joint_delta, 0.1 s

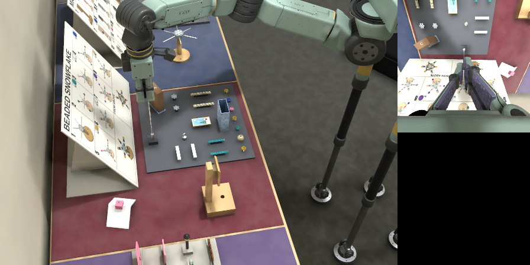R joints 22 106 -81 55 -82 106 -144, 858 73 191, 0 0 -100, 0 100 0, 2. Torso joints 615. Base. Camera 878 1019 1110, -11 -65 -75, -98 17 0

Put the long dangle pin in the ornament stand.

R494508502487502508495499 B500500500
